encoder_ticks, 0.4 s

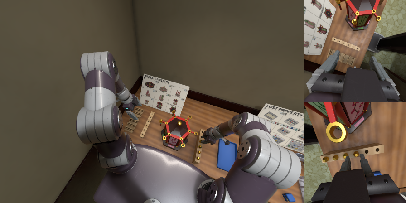R joints 8 44 63 56 29 21 -126, 420 -201 936, 0 17 -98, 100 1 0, 32. L joints 32 9 51 98 36 35 -142, 347 279 1132, 8 -35 -93, -98 -21 0, 94. Torso joints 948. Base. Camera 10 29 1814, 53 23 -81, 39 -92 0
2140,2549,2764,2690,2379,2283,611,32,2414,2154,2624,3158,2454,2450,436,94,948,0,0,2048

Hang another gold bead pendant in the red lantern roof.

2137,2567,2762,2676,2383,2278,610,32,2413,2155,2623,3157,2453,2450,438,94,948,0,0,2048
